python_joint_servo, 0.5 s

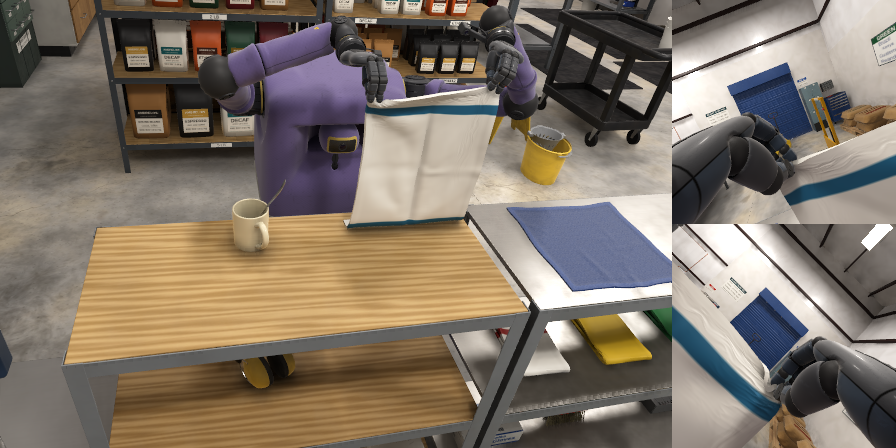R joints 125 18 -71 107 46 -98 73, 504 -20 1344, 65 1 -76, 76 9 65, 0, tips 17 38 103, 26 47 106, 7 47 106. L joints 108 50 -41 109 67 -90 60, 505 245 1366, 48 -35 -80, -87 -11 -48, 0, tips 17 -37 103, 26 -47 105, 7 -47 105. Torso joints 318. Camera 1459 -345 1743, -78 22 -59, 22 97 8
right.servo_j([2.185, 0.306, -1.242, 1.860, 0.800, -1.708, 1.268])
right.gripper.move(0.000)
right.move_thumb(0.017, 0.038, 0.103)
right.move_index(0.026, 0.047, 0.106)
right.move_middle(0.007, 0.047, 0.106)
left.servo_j([1.878, 0.875, -0.723, 1.910, 1.168, -1.578, 1.043])
left.gripper.move(0.000)
left.move_thumb(0.017, -0.037, 0.103)
left.move_index(0.026, -0.047, 0.105)
left.move_middle(0.007, -0.047, 0.105)
torso.move(0.318)

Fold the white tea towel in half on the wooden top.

right.servo_j([2.094, 0.230, -1.457, 1.749, 0.600, -1.694, 1.349])
right.move_thumb(0.022, 0.067, 0.086)
right.move_index(0.026, 0.025, 0.091)
right.move_middle(0.007, 0.035, 0.099)
left.servo_j([1.733, 0.840, -0.827, 1.840, 1.001, -1.452, 1.042])
left.move_thumb(0.022, -0.066, 0.085)
left.move_index(0.026, -0.026, 0.091)
left.move_middle(0.007, -0.036, 0.100)
